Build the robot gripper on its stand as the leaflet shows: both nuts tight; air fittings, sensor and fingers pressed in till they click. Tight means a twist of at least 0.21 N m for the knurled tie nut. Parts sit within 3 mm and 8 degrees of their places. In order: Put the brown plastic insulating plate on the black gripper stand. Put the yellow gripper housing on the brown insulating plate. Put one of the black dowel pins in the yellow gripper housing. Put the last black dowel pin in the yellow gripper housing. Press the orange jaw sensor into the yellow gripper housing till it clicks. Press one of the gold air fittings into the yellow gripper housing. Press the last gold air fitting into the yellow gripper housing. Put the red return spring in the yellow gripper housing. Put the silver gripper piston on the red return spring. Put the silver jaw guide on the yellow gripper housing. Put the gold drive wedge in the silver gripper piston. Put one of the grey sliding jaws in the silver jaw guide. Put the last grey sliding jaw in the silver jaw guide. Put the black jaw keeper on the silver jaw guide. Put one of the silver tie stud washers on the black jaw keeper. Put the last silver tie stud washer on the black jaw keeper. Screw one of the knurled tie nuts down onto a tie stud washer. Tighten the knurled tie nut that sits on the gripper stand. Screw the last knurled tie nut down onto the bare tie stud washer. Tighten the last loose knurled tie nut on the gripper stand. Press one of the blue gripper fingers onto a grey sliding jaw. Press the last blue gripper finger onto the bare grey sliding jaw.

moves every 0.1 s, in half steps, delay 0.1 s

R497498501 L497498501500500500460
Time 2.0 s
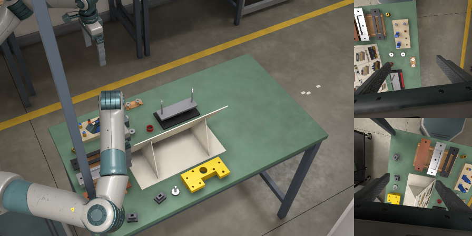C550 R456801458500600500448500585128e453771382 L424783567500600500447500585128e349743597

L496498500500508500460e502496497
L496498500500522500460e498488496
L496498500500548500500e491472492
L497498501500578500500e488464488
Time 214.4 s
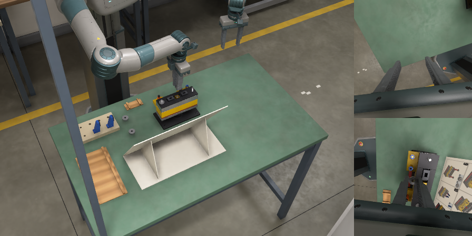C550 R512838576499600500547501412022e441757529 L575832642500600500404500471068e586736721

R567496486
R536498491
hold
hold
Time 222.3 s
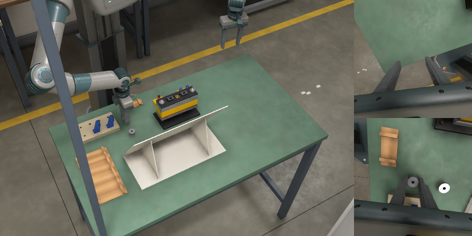C550 R449874557500600500548500412029e380772521 L575831641500600500404500471068e586736721

R499432502e496462488
R497412501e495450485
R497412501e495448485
R497430501
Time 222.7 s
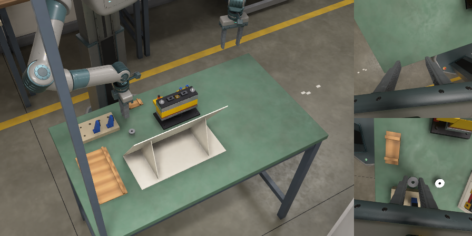C550 R449865557500600500548499412029e379767519 L575831641500600500404500471068e586736721

R499458502
hold
hold
R497496501
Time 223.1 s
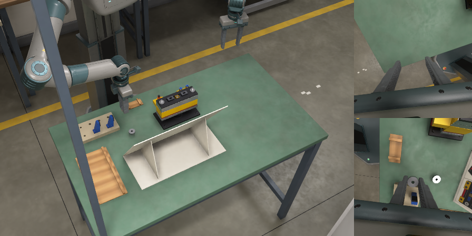C550 R449856557500600500548500412029e379762518 L575831641500600500404500471068e586736721

hold
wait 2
R504494500500490500500
R513488501500476500500
R527478502500450500500
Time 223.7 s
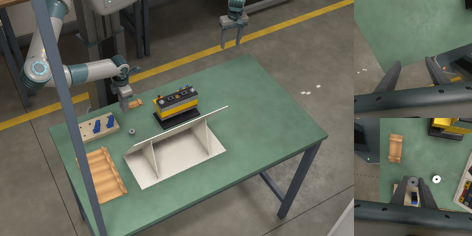C550 R449856557500600500548500413029e379761518 L575831641500600500404500471068e586736721

R541468501500426500500
R553460501500404500500
R562454502500390500500e577448488
R566452502500384500500
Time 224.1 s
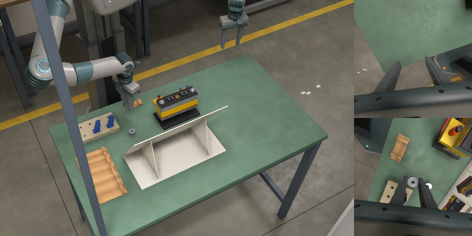C550 R455852557500600500576500436029e385758517 L575831641500600500404500471068e586736721

R566450502500380500500
R564450501500380500500
R564450501500380500500e573444499
R566450502500380500500e573442502
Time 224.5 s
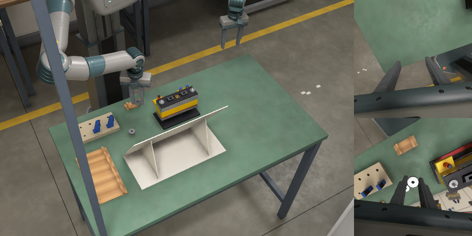C550 R466844557500600500600500497029e398749515 L575832641500600500404500471068e586735721

R567452501500378500500
R567454501500378500500
R567460501500378500500
R567476501498376499500
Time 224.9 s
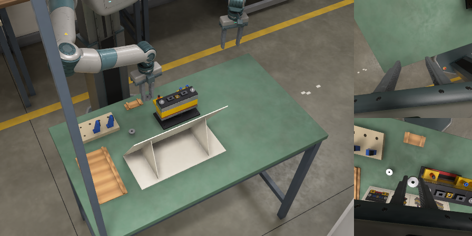C550 R477836558500600500579500562029e409740516 L575832641500600500404500471068e586736721

R567490501499376497500e567482517
R564504501499382497500e564490517
R557510502500392500500
R544512501498414499500
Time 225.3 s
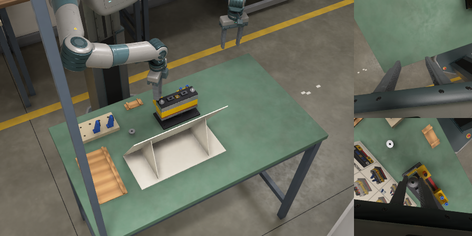C550 R489834558500600500520500598029e420736518 L575831641500600500404500471068e586736721

R530508501498440499500
R516504500499466497500
hold
hold
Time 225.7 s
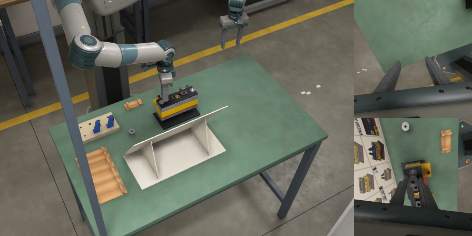C550 R495836558500600500480500598029e426736520 L575832642500600500404500471068e586736721

hold
hold
R485498498501498503500
R474498496
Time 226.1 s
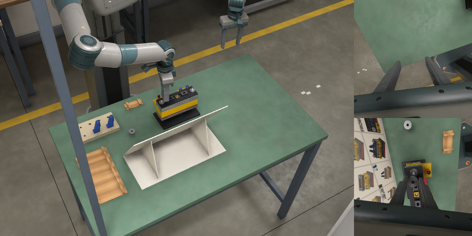C550 R496836558501600500478500598029e426736520 L575831641500600500404500471068e586736721

R471498494
R475498495
R483500497
R491502499
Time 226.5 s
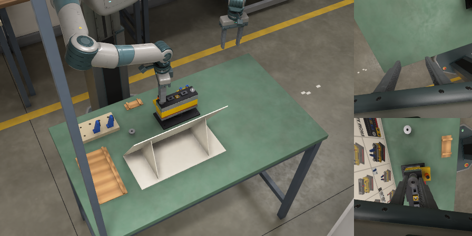C550 R492836557500600500477500597029e423736519 L575831642500600500404500471068e586736721

R495506501
R497508501
R497508501
R497508501
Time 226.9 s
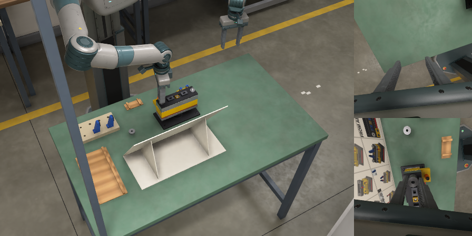C550 R492837557499600500477500597029e423737519 L575832642500600500404500471068e586736721

hold
hold
hold
hold
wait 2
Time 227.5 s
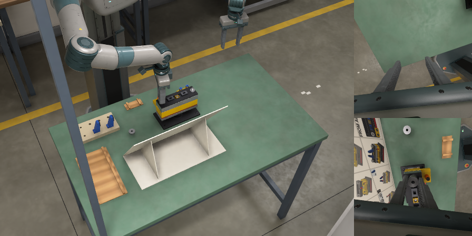C550 R492838557500600500477500597029e423738519 L575832642500600500404500471068e586736721

R496500500
hold
hold
R496498500
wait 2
R496500500
R496502500
R496504500
R496504500500508500500
R496502500500546500500
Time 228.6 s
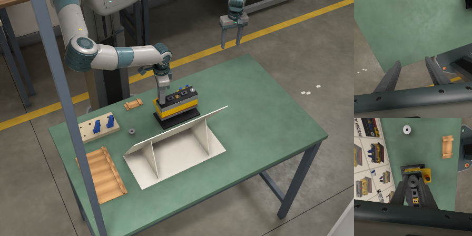C550 R492839557500600500477500597029e422738519 L575831642500600500404500471068e586736721

R496500500500590500500
R496498500500624500500e496514500
R496498500500640500500
R496498500499646502500
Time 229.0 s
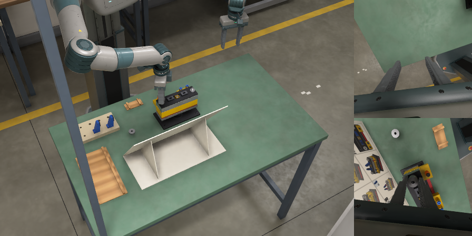C550 R492839557500600500516500599029e422740519 L575831642500600500404500471068e586735721

R496498500499648502500e496520500
R496498500499648502500
R496498500500648500500
R496498500499648502500e496520500
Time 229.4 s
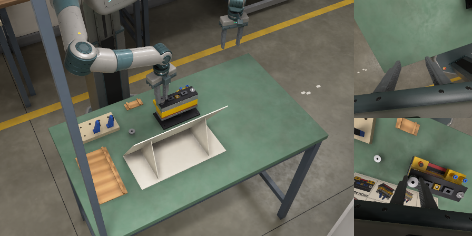C550 R492839557500600500583500555029e421743519 L575832642500600500404500471068e586735721

R496498500499648502500
R497500498499650502500
R495500497499652502500e499518502
R495500497499654502500
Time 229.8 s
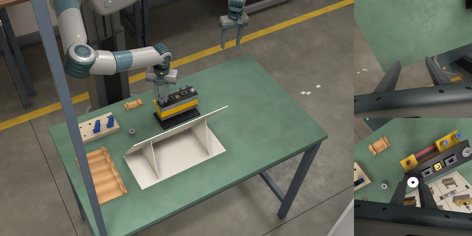C550 R492839557500600500597500475029e420746519 L575832642500600500404500471068e586736721

R495500497499654502500
R494500499499654502500
R494500499499654502500
R494500499499656502500
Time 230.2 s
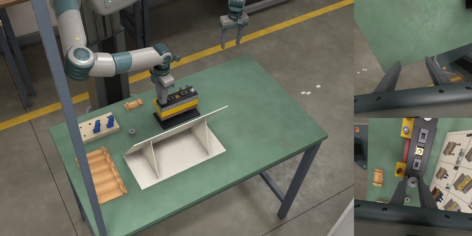C550 R492839557500600500553501415029e419750519 L575832642500600500404500471068e586736721

R494500499499656502500e493528503
R494500499499656502500
R494500499499656502500
R494500499499656502500e493526503
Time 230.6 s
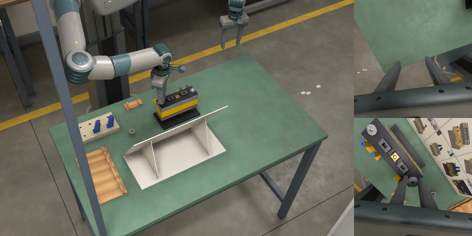C550 R492839557500600501469500405029e417755519 L575831641500600500404500471068e586735721

R494500499499654502500
R494500499499654502500
R493500500499654502500
R493500500499656502500e494530506
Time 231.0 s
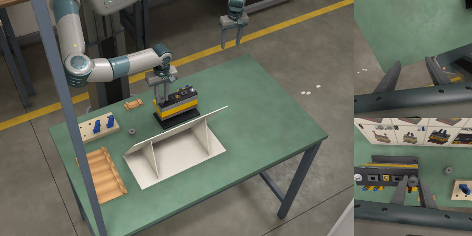C550 R492839557500600501404500473029e416759520 L575832642500600500404500471068e586736721

R493500500499656502500
R493500500499630502500
R493500500499582502500
hold
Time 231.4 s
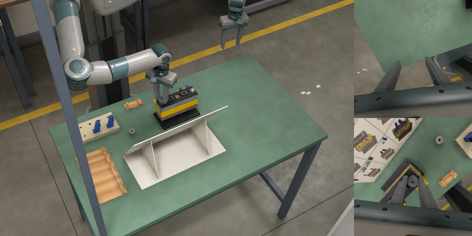C550 R492839557500600500416500554029e414764521 L575832642500600500404500471068e586736721

hold
hold
hold
R494500499500502500515
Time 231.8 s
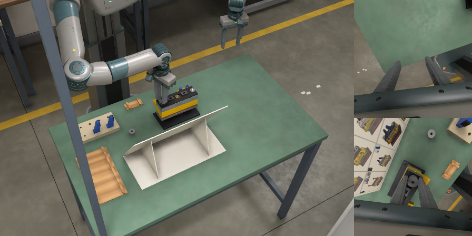C550 R492839557500600500426500567029e414765521 L575832642500600500404500471068e586736721

R494500499500502500509
R497498501
hold
R499498502500492500500
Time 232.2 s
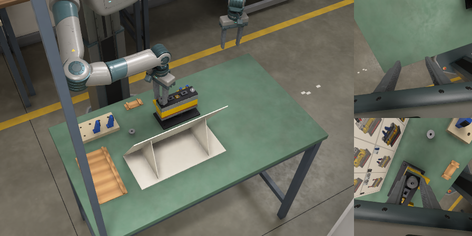C550 R491840556500600500427500568038e414765521 L575831641500600500404500471068e586736721

R499496502500452500500
R499496502500408500500e511478497
R499496502500374500500
R497498501500358500500
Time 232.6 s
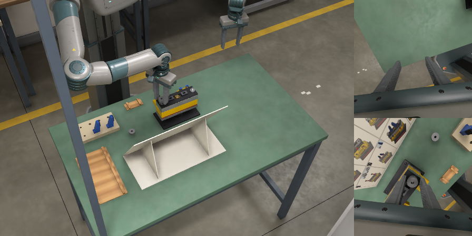C550 R491839557500600500414500551038e415764521 L575832642500600500404500471068e586736721

R497498501500354500500e510468494
R496498500500352500500
R496498500500352500500
R497498501500352500500
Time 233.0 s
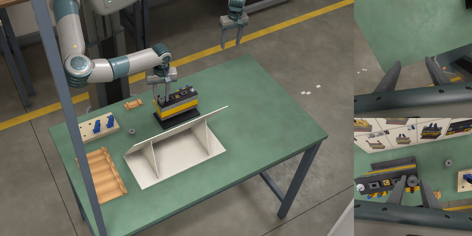C550 R492839557499600500404499472038e416759520 L575831642500600500404500471068e586735721

R497498501500352500500e509472496
R497498501503352499500
R497498501503352499500
R497498501503352499500
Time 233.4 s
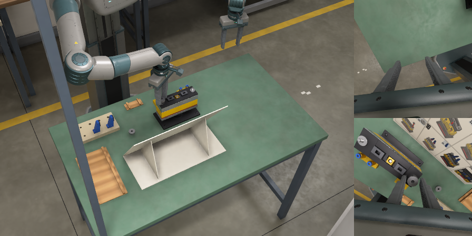C550 R492839557499600500458499409038e417754519 L575832642500600500404500471068e586736721

R497498501500352500500e508474498
R497498498500352500500
R497498501500352500500
R497498501500352500500e510476499
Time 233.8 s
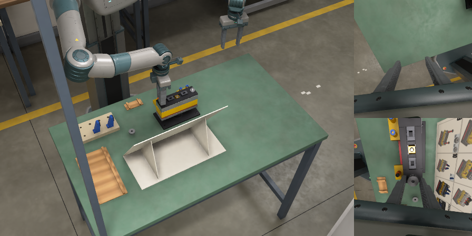C550 R492839557500600500540500408038e419750519 L575831641500600500404500471068e586735721

R497498501501352498500
R497498501502352501500
R497498501502352501500e513476501
R497498501500352500500
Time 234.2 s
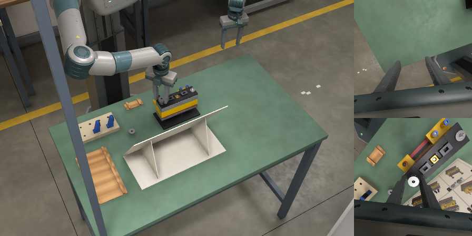C550 R492839557500600500595500469038e420746519 L575832642500600500404500471068e586736721

R496498500500352500500
R497498501500352500500
R496498500502352501500
R497498501502352501500e511478502
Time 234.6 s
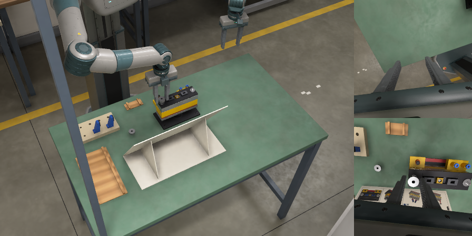C550 R492839557500600500586500550038e421743519 L575832642500600500404500471068e586736721

R498498499500352500500
R497498501501352498500
R496500500500352500500
R497498501500386500500
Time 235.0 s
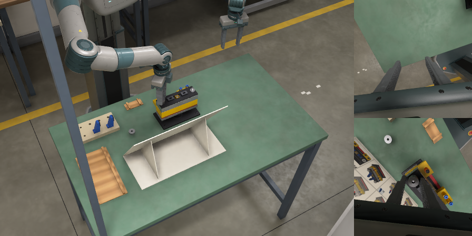C550 R492839557500600500520500598038e422740519 L575831641500600500404500471068e586736721

R497498501500432500482
R497498501500504500500e502500501
R497500501500570500500e500506500 Le501500494
R496500500500618500500
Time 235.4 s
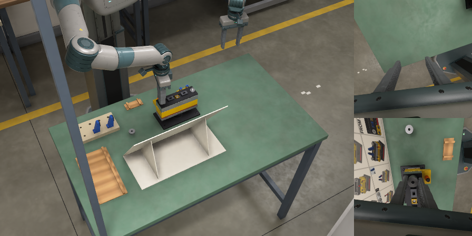C550 R492839557500600500474500596029e423738519 L575831642500600500404500471068e586735721

R496500500500640500500
R496500500500646500500
R497500498500648500500e496516500
R497500498500648500500
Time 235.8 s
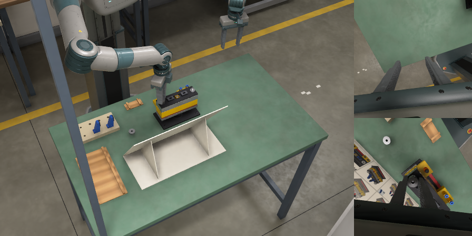C550 R492839557499600500543500590029e422741519 L575832642500600500404500471068e586735721

R497500498500650500500
R497500498497650501500
R495500497497650501500
R495500497499650502500
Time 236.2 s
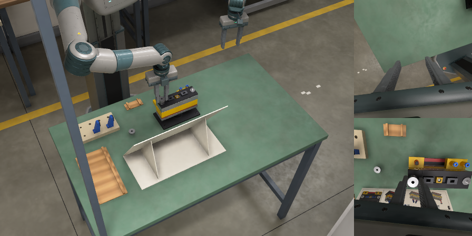C550 R492839557500600501596500528029e421744519 L575832642500600500404500471068e586735721

R495500497500650500500e493522500
R494500499500648500500
R494500499497648501500
R494500499499648502500
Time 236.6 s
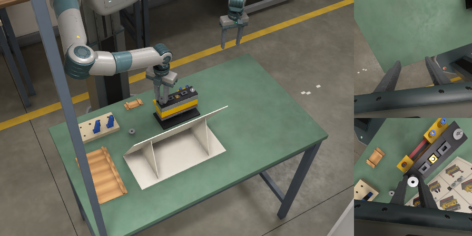C550 R492839557500600501584501446028e419747519 L575832642500600500404500471068e586735721

R494500499499650502500e496524502
R494500499500650500500
R494500499499650502500
R494500499499648502500
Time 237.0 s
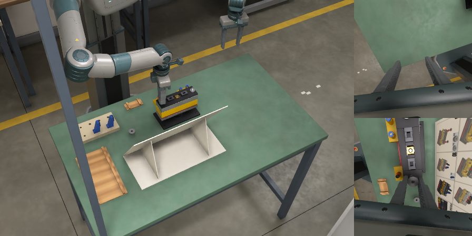C550 R492839557500600501515501401028e418751519 L575831642500600500404500471068e586735721

R494500499499648502500e493526503
R494500499499648502500
R494500499499650502500
R494500499499650502500e497526505
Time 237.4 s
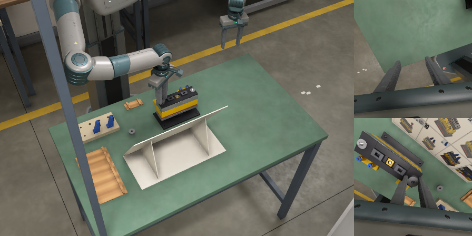C550 R492839557500600501436500423028e417756519 L575831642500600500404500471068e586735721

R494500499499650502500
R494500499499648502500
R494500499499648502500
R494500499499648502500e498532508
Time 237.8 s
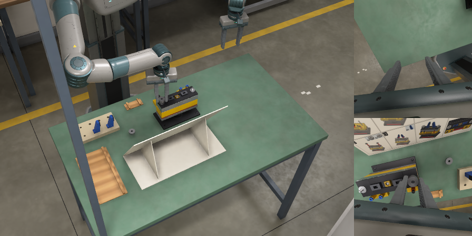C550 R492839557500600501400500497028e415760520 L575832642500600500404500471068e586735721

R494500499499628502500
R494500499499584502500
hold
hold
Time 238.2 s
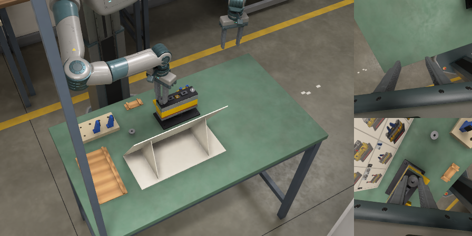C550 R492839557500600500424500565028e414765521 L575832642500600500404500471068e586735721

hold
hold
R496500500499500502514
R496500500499500502509
